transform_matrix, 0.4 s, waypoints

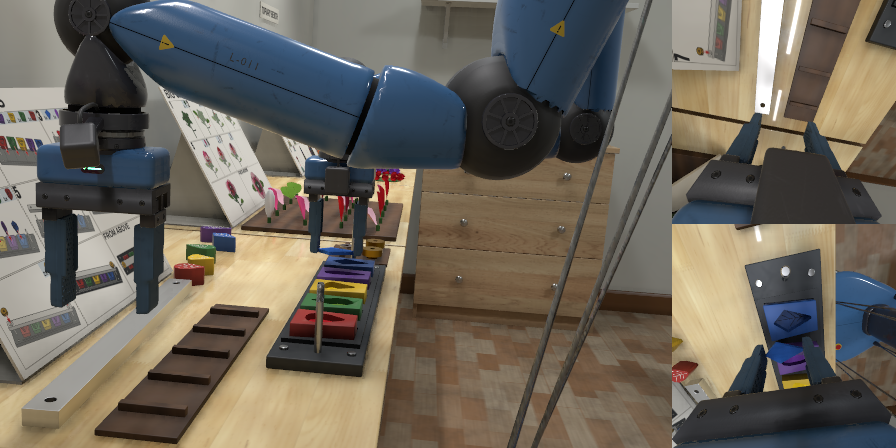R 377 -192 786, 0 1 -100, -100 0 0, 50. L 521 263 830, 0 0 -100, -100 -3 0, 62. Camera 264 846 1016, 11 -98 -19, -99 -12 5
right matrix: 0.002 -1.000 -0.001 0.377 -1.000 -0.002 0.009 -0.192 -0.009 0.001 -1.000 0.786; gripper: 0.050
left matrix: 0.032 -0.999 0.004 0.521 -0.999 -0.032 0.002 0.263 -0.002 -0.004 -1.000 0.830; gripper: 0.062

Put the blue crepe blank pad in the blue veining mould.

right matrix: 0.001 -1.000 -0.002 0.362 -1.000 -0.001 0.003 -0.224 -0.003 0.002 -1.000 0.777; gripper: 0.048
left matrix: 0.032 -0.999 0.004 0.521 -0.999 -0.032 0.003 0.263 -0.002 -0.004 -1.000 0.830
